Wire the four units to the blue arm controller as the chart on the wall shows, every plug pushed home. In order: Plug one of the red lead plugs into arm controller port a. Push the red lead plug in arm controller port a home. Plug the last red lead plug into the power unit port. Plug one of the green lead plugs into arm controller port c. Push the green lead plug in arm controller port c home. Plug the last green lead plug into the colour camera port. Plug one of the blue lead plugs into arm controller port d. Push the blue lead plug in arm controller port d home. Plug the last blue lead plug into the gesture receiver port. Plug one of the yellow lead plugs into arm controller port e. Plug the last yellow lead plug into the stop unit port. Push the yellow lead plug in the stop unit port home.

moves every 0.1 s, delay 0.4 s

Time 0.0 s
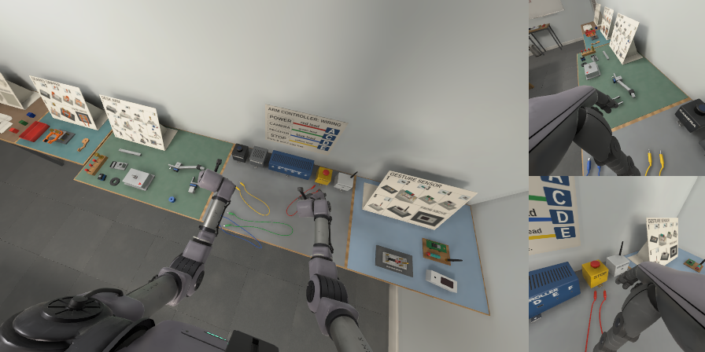C566 R563729323486591538596503528096t515488623i526605624m505606625r484606622l460602603e545648223 L441703337529591528594478473096t515512623i526395624m505394625r484394622l460398603e442654235 E517566

hold
B501502501
B504509505
B509518510
B513528515
B517536519
B520544523
B523551527
B525555530
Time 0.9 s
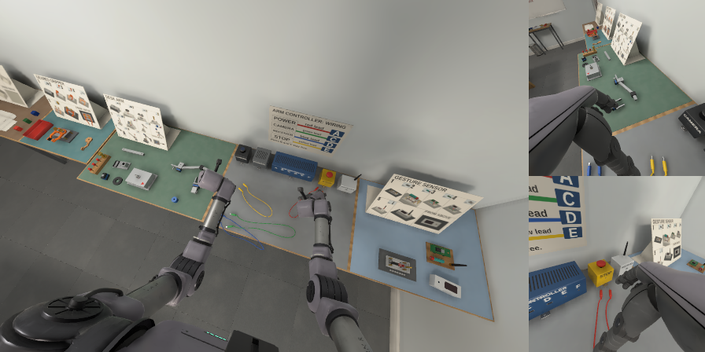C566 R564729323486591538596503528096t515488623i526605624m505606625r484606622l460602603e545648223 L442703337529591528594478473096t515512623i526395624m505394625r484394622l460398603e442654235 E517566

B526559533
B528563534
B529565535
B529564535
B528564535
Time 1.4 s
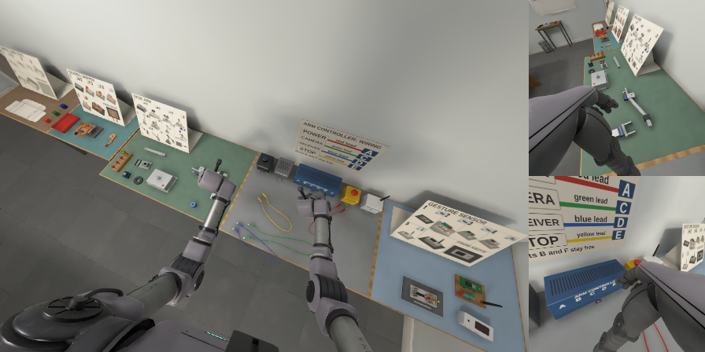C566 R563729323486591538596503528096t515488623i526605624m505606625r484606622l460602603e548648220 L441703337529591528594478473096t515512623i526395624m505394625r484394622l460398603e445654233 E517566

B527561532
B525557530
B523550527
B521545525
B518538521
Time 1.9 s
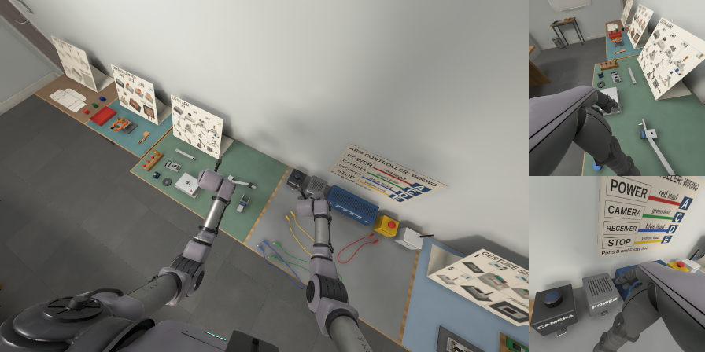C566 R563729323486591538596503528096t515488623i526605624m505606625r484606622l460602603e548648220 L441703337529591528594478473096t515512623i526395624m505394625r484394622l460398603e445654233 E517566

B513529516
B509521512
B505512507
hold
hold
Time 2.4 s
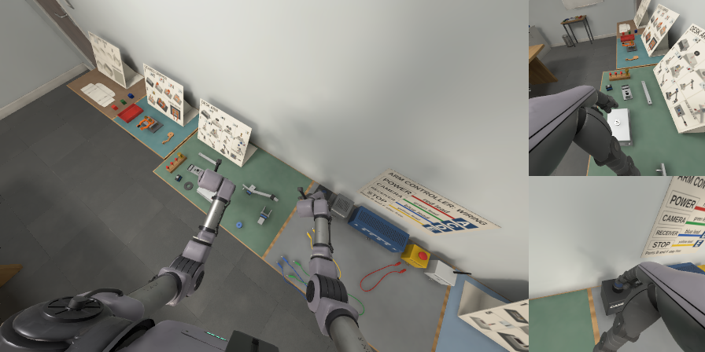C566 R563729323486591538596503528096t515488623i526605624m505606625r484606622l460602603e547648222 L441703337529591528594478473096t515512623i526395624m505394625r484394622l460398603e444654234 E517566

hold
hold
hold
hold
hold
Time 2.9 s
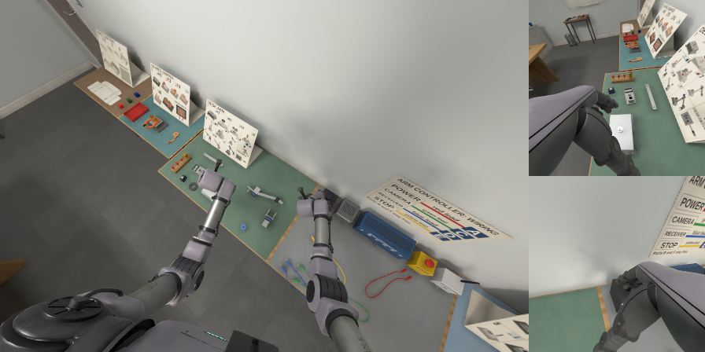C566 R563729323486591538596503528096t515488623i526605624m505606625r484606622l460602603e545648223 L441703337529591528594478473096t515512623i526395624m505394625r484394622l460398603e442654235 E517566

Rm500495500r500499500
Rm500471496r502482501l501495503
Rm500446477r504452490l507468506
Ri500499500m500446460r505437461l512441488
Rm500467454r503455449l511443462
Rm500488470r501481460l506468451
Rm500499488r500497479l501493467
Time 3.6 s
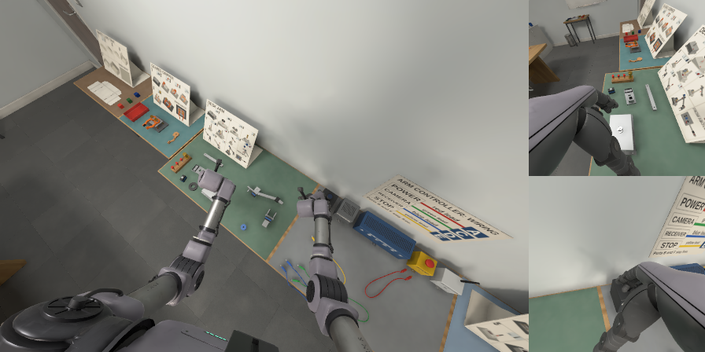C566 R563729323486591538596503528094t515488623i526605624m505589624r485596623l461599605e545648223 L441703337529591528594478473096t515512623i526395624m505394625r484394622l460398603e442654235 E517566

Rm500499496r500499491l500500489
R501500500t500501500i499495501l500500497
R506501498503502500500t500504501i499491501 L498495496501501500500
R513503496506505499500t500508501i499489501 L496489491503502499500
R523506492511509499500t500510501i499489499 L492480483505504499500
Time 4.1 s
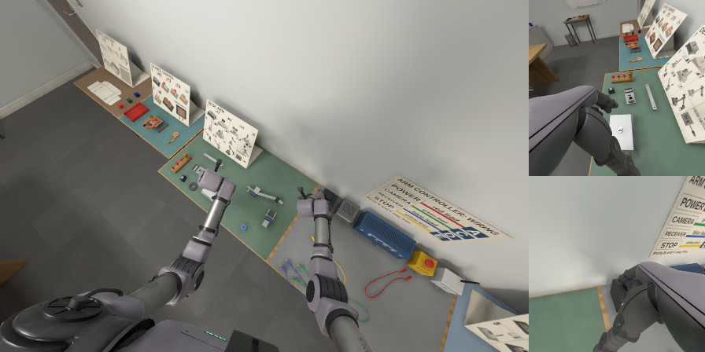C566 R563729323486591538596503528071t515488623i526604624m505544576r489540570l473538562e545648223 L441703337529591528594478473096t515512623i526395624m505394625r484394622l460398603e442654235 E517566

R532507489516511500500t500511500i499489494 L489471477507506499500
R541510481521510501500t500511497i499489490 L487464471508508498500
R544512473524507503500t500511491i499490486 L485461468509509498500
R536519461519496505500t500511487i499491489 L484461470509509498500
R526525451512485506500t500510487i499491494 L485462471509508498500
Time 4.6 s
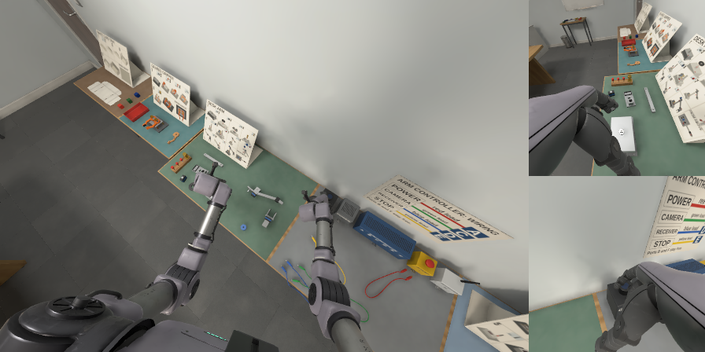C566 R571731322491586550598500519055t515497624i524590625m505543574r489540566l473537560e547649221 L439697332531590532593479468096t515512623i526395624m505394625r484394622l460398603e439655229 E517566

R516523452507481505500t500510491i499490498 L489469476507506498500
R508515462504483504500t500510496i499490500 L493478483505505499500
R503507473502487502500t500510499i500495500e519499479 L494484489504504499500
R502502484501492501500t500505500i500496500e513499487 L495487490503503499500
R502500493501496500500e505499495 L495487490503503499500
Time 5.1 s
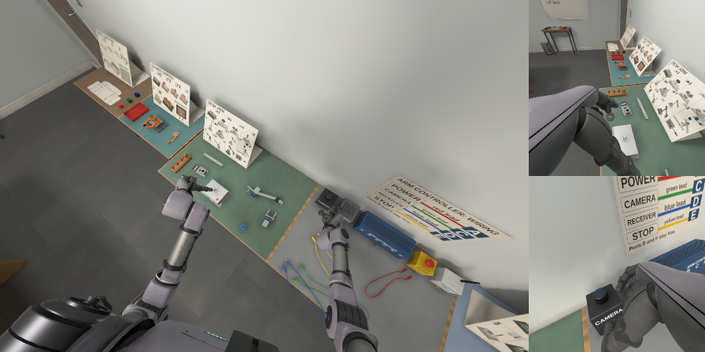C566 R588739304480566573597502525029t515515611i523574610m505543574r489540566l473537560e558653207 L432676317539583541586483452096t515512623i526395624m505394625r484394622l460398603e421652208 E517566

L496489492
R500501500t500501500 L498495496501501500500
Rt500502500
Rt500503500
Rt500500499i500498499 L499500500
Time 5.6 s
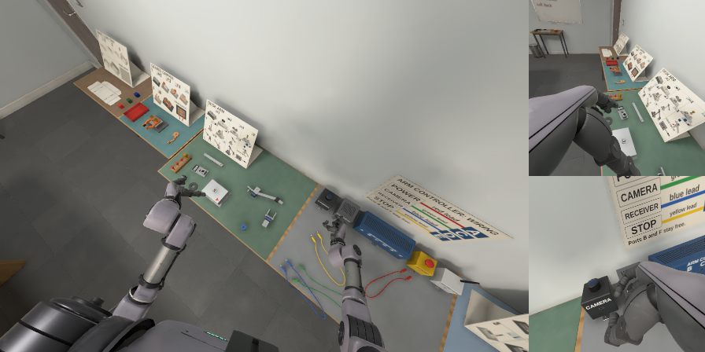C566 R589742294466563570591504541015t515524608i523565610m505543574r489540566l473537560e565653197 L429668311543579543583485445096t515512623i526395624m505394625r484394622l460398603e407646200 E517566

Rt501505498i500494498m500500498r500501498l500500498
Rt500500499i500499500m500501500r500501500l500500499
Rt500501501i500502501m500500501
R500499500r500500501l500500501
R501498499502500501500
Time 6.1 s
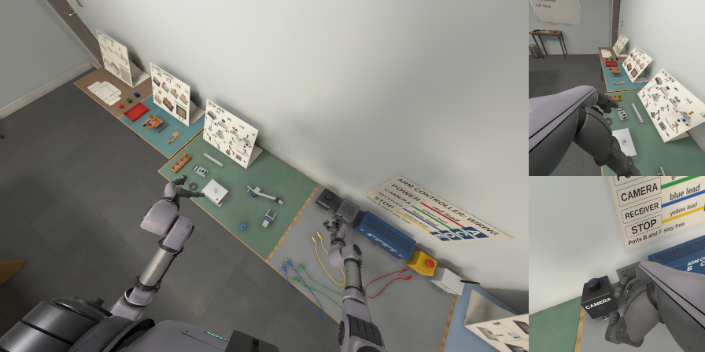C566 R590742294466563570591504541012t516526608i522564609m505543574r489540566l473537560e565653197 L429668310543579543582485445096t515512623i526395624m505394625r484394622l460398603e404644199 E517566

R503497498503499503500
R504495496503498504500
R504494495504498505500
R504493494504497507500
R505491493504497508500
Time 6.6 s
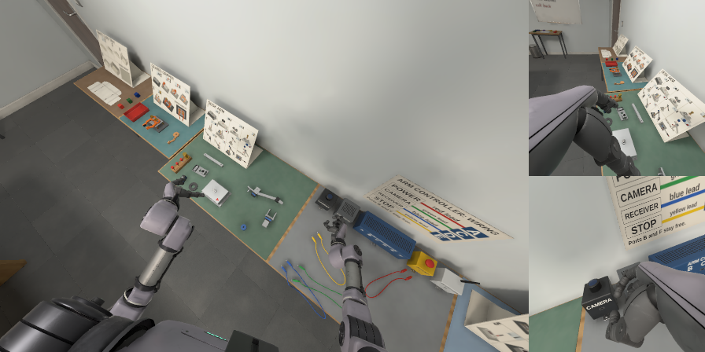C566 R590742294465561571591504541011t516528609i522565610m505543575r489541566l473537560e566653197 L429668310543579543582485445096t515512623i526395624m505394625r484394622l460398603e404644199 E517566

R504491491503496510500
R503492488502495511500
R504492485501494512500
R505491482499494514500
R504493479497494516500
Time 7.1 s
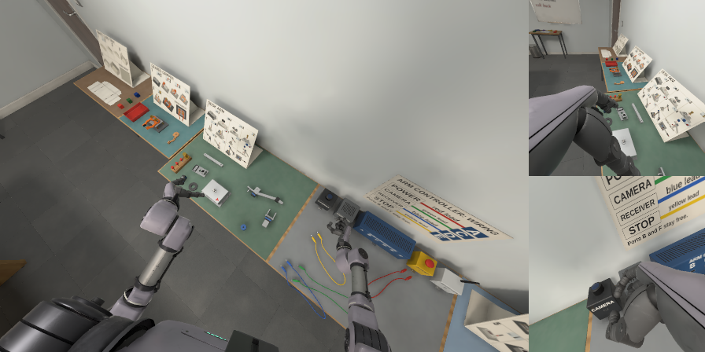C566 R592738291455552573588512546011t516528609i522565610m505543575r489540566l473537560e568652194 L429668310543579543582485445096t515512623i526395624m505394625r484394622l460398603e404644199 E517566

R504495477494494517500
R506496473490494517500
R507497470486495517500
R509499467482497516500
R511500464479499515500
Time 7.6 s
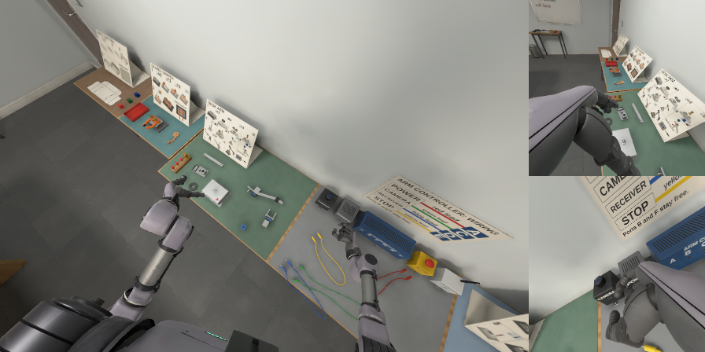C566 R593733281436539566577534554011t516528609i522565610m505543575r489540566l473537560e573651186 L429668310543579543582485445096t515512623i526395624m505394625r484394622l460398603e404644199 E517566

R514500461476501514500
R518500459473504512500
R522500457470508509500
R526500455468511505500
R529498455468513501500
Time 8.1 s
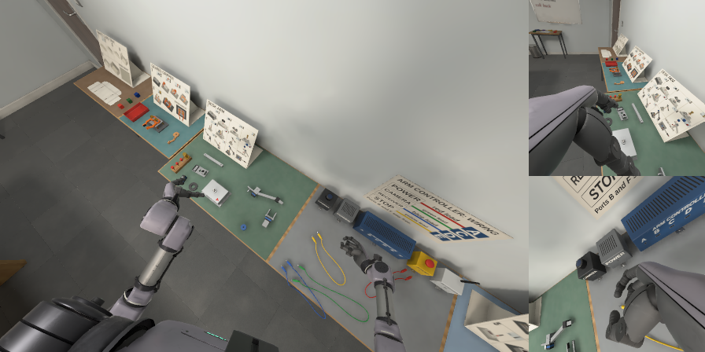C566 R597732263422536551559569542011t516528609i522565610m505543575r489540566l473537560e579648177 L429668310543579543582485445096t515512623i526395624m505394625r484394622l460398603e404644199 E517566

R532494456469515497500
R535491457470518494500
R538488457471520490500
R540484459472521486500
R539480463476521483500
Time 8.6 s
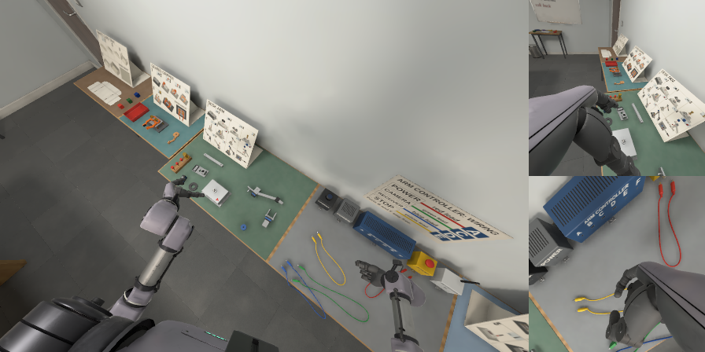C566 R610732240426554541554583487011t516528609i522565610m505543575r489540566l473537560e586643168 L429668310543579543582485445096t515512623i526395624m505394625r484394622l460398603e404644199 E517566

R539476466479521481500
R538473469481521479500
R535472473484519478500
R532470476487518478500
R529469479490516478500
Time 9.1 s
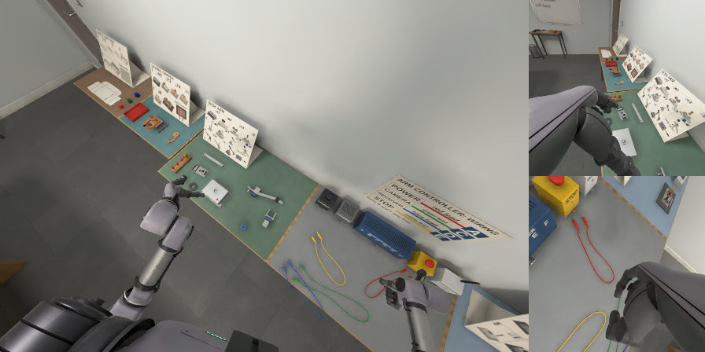C566 R632725218457586529554550432011t516528609i522565610m505543575r489540566l473537560e592637161 L429668310543579543582485445096t515512623i526395624m505394625r484394622l460398603e404644199 E517566

R526469483492515479500
R521473487494513481500
R518475490496511482500
R514479491497508485500
R511482493498506488500
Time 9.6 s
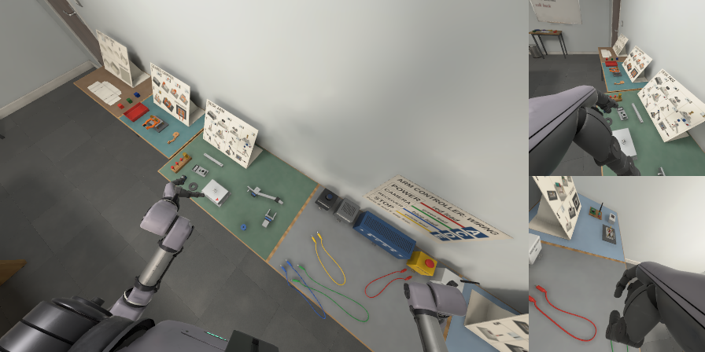C566 R652710204502599513539511408011t516528609i522565610m505543575r489540566l473537560e597631157 L429668310543579543582485445096t515512623i526395624m505394625r484394622l460398603e404644199 E517566

R508486496499505491500
R504491498499503494500
R501497499
R500500499
hold
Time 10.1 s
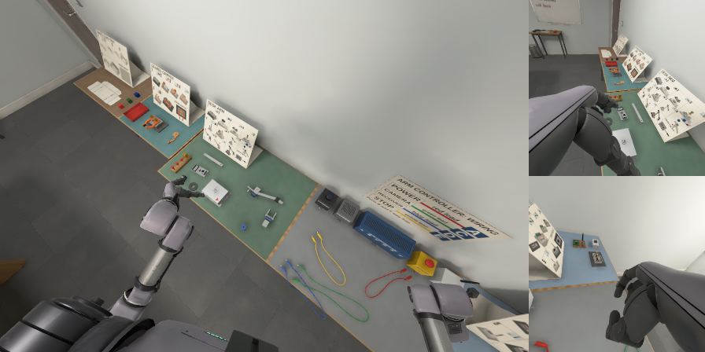C566 R661697199531595505524497403011t516528609i522565610m505543575r489540566l473537560e600628155 L429668310543579543582485445096t515512623i526395624m505394625r484394622l460398603e404644199 E517566

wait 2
R500501500 L500501500
R500505500e500505500 L500505500e500505500
R500510500e500511500 L500510500e500511500
R500515500e501516500 L500515500e499516500
R500518500e500519500 L500518500e500519500
R500523500e498524501 L500523500e501521499
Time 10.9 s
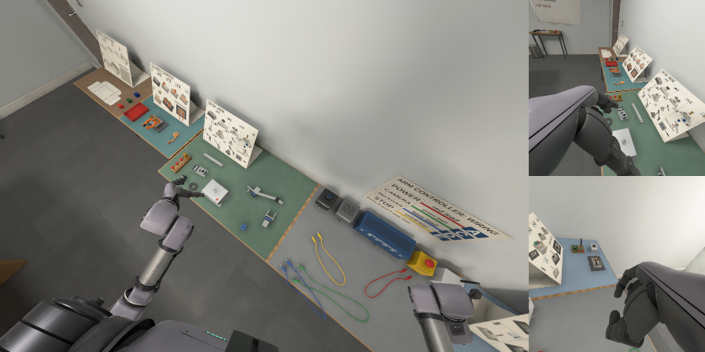C566 R662696198534594504522496403011t516528609i522565610m505543575r489540566l473537560e600628155 L429668310543579543582485445096t515512623i526395624m505394625r484394622l460398603e404644199 E517566

R500526500e496526502 L500526500e502522498
R500525500e497525502 L500525500e501521498
R500522500e499522501 L500522500e500521499
R500520500e500521500 L500521500e500521500
R500519500e501520499 L500520500e500521500
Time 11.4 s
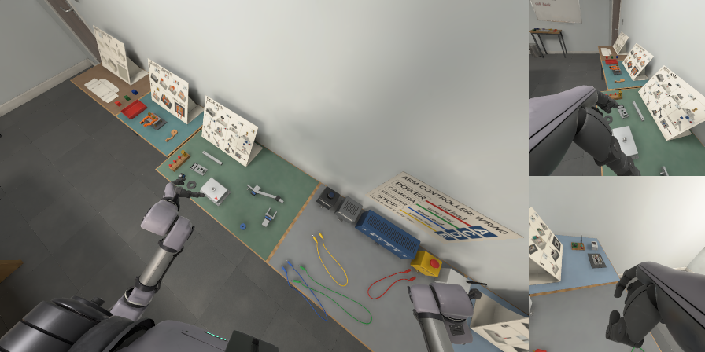C566 R662697198534594504522496403011t516528609i522565610m505543575r489540566l473537560e599629155 L429668310543579543582485445096t515512623i526395624m505394625r484394622l460398603e405644198 E517566

R500520500e500521500 L500520500e500521500
R500520500e500521500 L500520500e499521500
R500522500e500522501 L500521500e500521500
R500520500e500521500 L500520500e500521500
R500520500e500520500 L500520500e500521500
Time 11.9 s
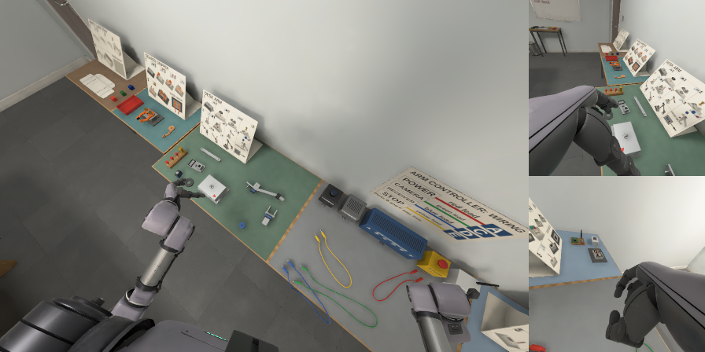C566 R662698198534594504522496403011t516528609i522565610m505543575r489540566l473537560e599630155 L429669310543579543582485445096t515512623i526395624m505394625r484394622l460398603e405646198 E517566

R500521500e500521500 L500521500e500521500
R500520500e500521500 L500521500e500521500
R500520501e500521500 L500521500e500521500
R500521500e500522500 L500521500e500521500
R500522500e499522500 L500521500e500521500
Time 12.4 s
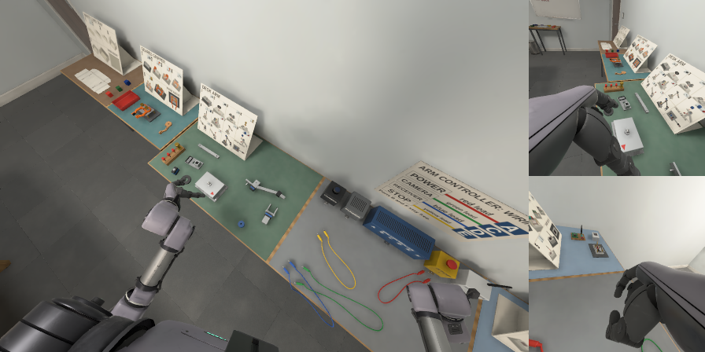C566 R662698198534594504522496403011t516528609i522565610m505543575r489540566l473537560e599629155 L429669310543579543582485445096t515512623i526395624m505394625r484394622l460398603e405645198 E517566

R500521500e500521500 L500521500e500521500
R500520500e501520500 L500520500e499521500
R500519500e501520499 L500520500e499521500
R500521500e500521500 L500521500e500521500
R500522500e499522500 L500521500e500521500
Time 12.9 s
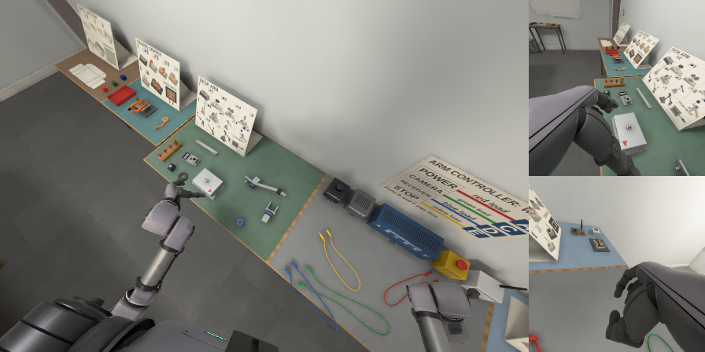C566 R662698198534594504522496403011t516528609i522565610m505543575r489540566l473537560e599629155 L429669310543579543582485445096t515512623i526395624m505394625r484394622l460398603e405645198 E517566

R500521500e500521500 L500520500e500521500
R500518500e502519498 L500518500e498521501
R500513500e505514497 L500514500e497520502
R500508500e504509498 L500508500e498513501
hold
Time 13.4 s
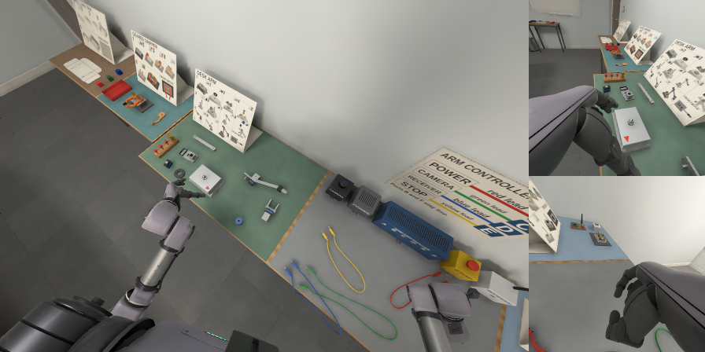C566 R662698198534594504522496403011t516528609i522565610m505543575r489540566l473537560e599629155 L429669310543579543582485445096t515512623i526395624m505394625r484394622l460398603e405645198 E517566

hold
hold
hold
R500501500
R501504502
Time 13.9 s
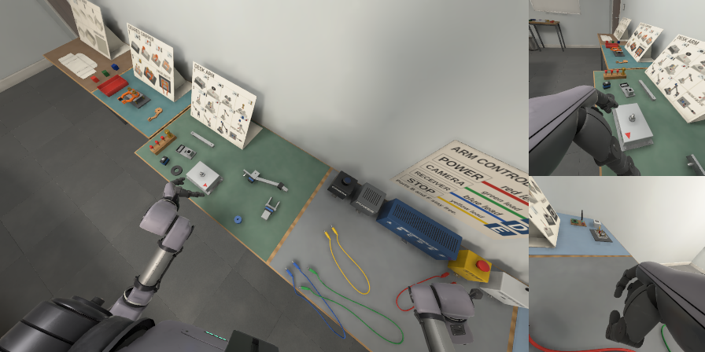C566 R662696198534594504522496403011t516528609i522565610m505543575r489540566l473537560e600628154 L429667310543579543582485445096t515512623i526395624m505394625r484394622l460398603e404644199 E517566

R501507504
R500508505
R500507505501499499500
R500505503
hold
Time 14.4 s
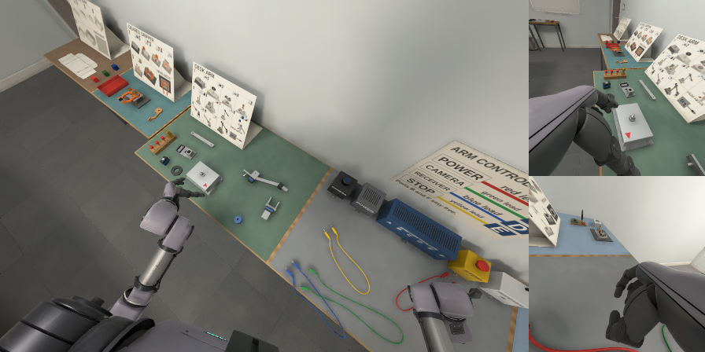C566 R662697199534594504522496403011t516528609i522565610m505543575r489540566l473537560e599628155 L429667310543579543582485445096t515512623i526395624m505394625r484394622l460398603e404644199 E517566

hold
hold
R499501500
hold
B504498500
B515495500
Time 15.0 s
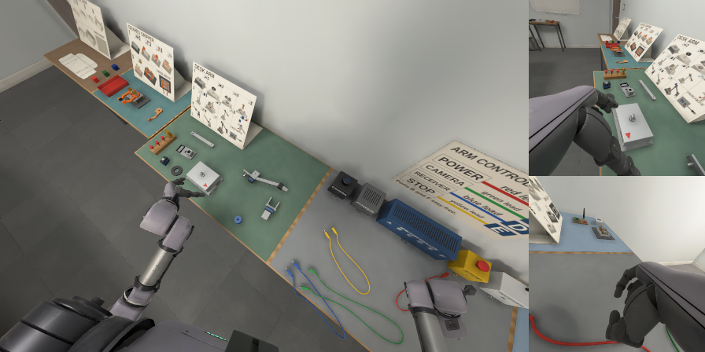C566 R662699200535594505523496403011t516528609i522565610m505543575r489540566l473537560e597632158 L429667310543579543582485445096t515512623i526395624m505394625r484394622l460398603e404644199 E517566

B530490500
B543486500
B549483501
B550483501
B542486500
B531490500
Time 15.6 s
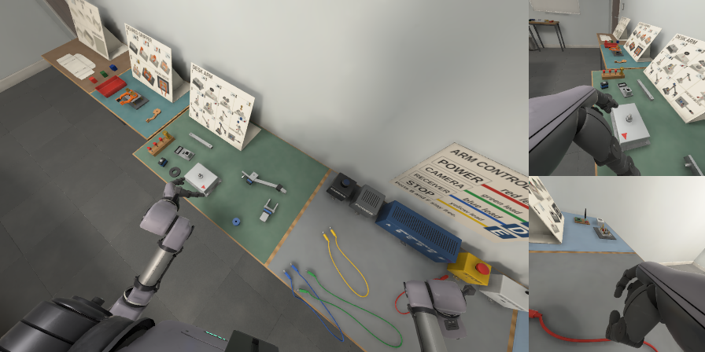C566 R661700200535594505523496403011t516528609i522565610m505543575r489540566l473537560e597632158 L428667310543579543582485445096t515512623i526395624m505394625r484394622l460398603e404644199 E517566

B515495500
hold
hold
hold
R501499501500500500500
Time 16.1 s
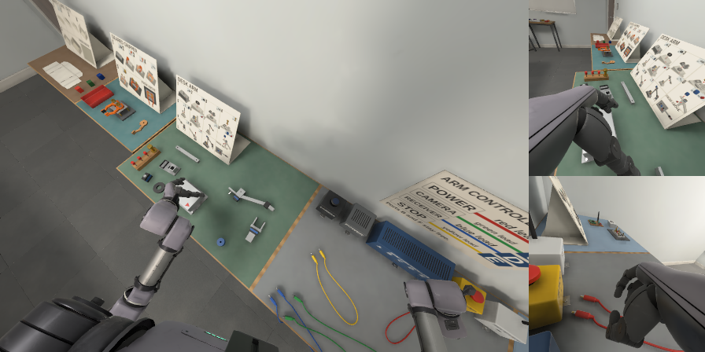C566 R662699201535594505523497403011t516528609i522565610m505543575r489540566l473537560e597632157 L429667310543579543582485445096t515512623i526395624m505394625r484394622l460398603e404644198 E517566

R501499501
hold
hold
hold
R504504502500500502500
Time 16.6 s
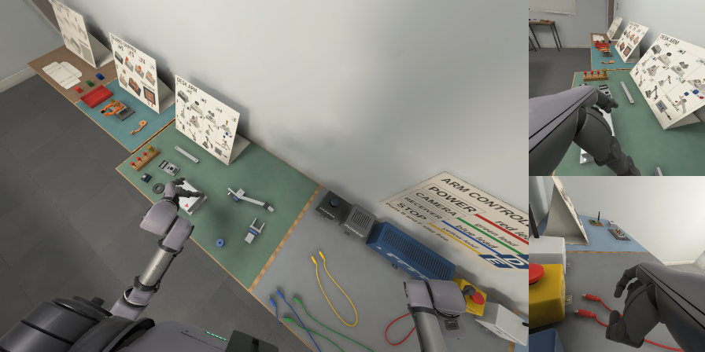C566 R662699200535594505523496403011t516528609i522565610m505543575r489540566l473537560e597632158 L429667310543579543582485445096t515512623i526395624m505394625r484394622l460398603e404644199 E517566

R510510505501500504500
R518517510502499506500
R523523513503499508500
R521525512502499508500
R515523508502499506500
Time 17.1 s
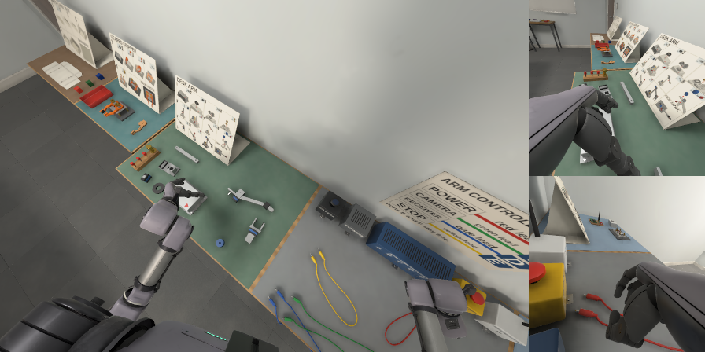C566 R663701201533594505523497403011t516528609i522565610m505543575r489540566l473537560e597632159 L429667310543579543582485445096t515512623i526395624m505394625r484394622l460398603e404644199 E517566

R507519504
R503516500
R500510498
R501505496
R502503495
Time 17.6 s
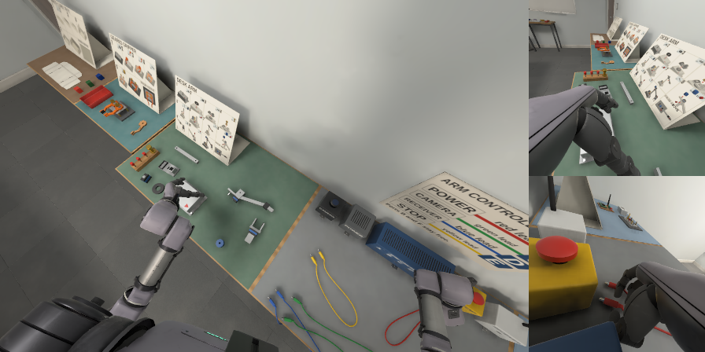C566 R672712206521597509524503403011t516528609i522565610m505543575r489540566l473537560e598637174 L429667310543579543582485445096t515512623i526395624m505394625r484394622l460398603e404644199 E517566

R502504496
hold
hold
Rt500503501i500499501
Rt500506501i500496501
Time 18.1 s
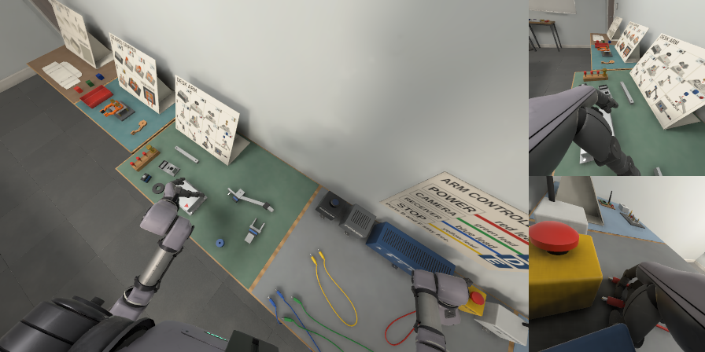C566 R673716205521597509525504403011t516528608i522564609m505543575r489540566l473537560e597638177 L429667310543579543582485445096t515512623i526395624m505394625r484394622l460398603e404644199 E517566

hold
Ri500495500
Ri500495500
Ri500495500
Rt500501500i500498500
Rt500502499i500496498m500500499
